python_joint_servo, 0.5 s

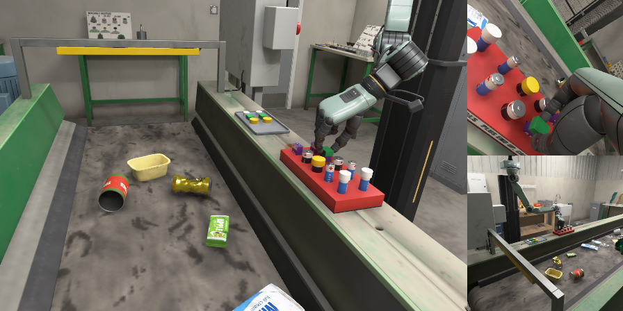R joints -54 21 77 -41 -87 49, 518 374 265, 2 -29 -96, 100 -3 4, 11, tips 20 35 149, 21 77 150, 8 54 75, -13 52 67. Torso joints 827. Base. Camera 997 1055 590, -29 -86 -41, -95 30 5
arm.servo_j([-0.943, 0.369, 1.341, -0.707, -1.514, 0.853])
arm.gripper.move(0.011)
arm.move_thumb(0.020, 0.035, 0.149)
arm.move_index(0.021, 0.077, 0.150)
arm.move_middle(0.008, 0.054, 0.075)
arm.move_ring(-0.013, 0.052, 0.067)
torso.move(0.827)
base.move(0.000, 0.000, 0.000)

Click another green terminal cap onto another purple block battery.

arm.servo_j([-0.944, 0.371, 1.345, -0.708, -1.517, 0.851])
arm.gripper.move(0.014)
arm.move_thumb(0.020, 0.033, 0.149)
arm.move_index(0.020, 0.079, 0.150)
arm.move_middle(0.008, 0.053, 0.084)
arm.move_ring(-0.013, 0.050, 0.075)
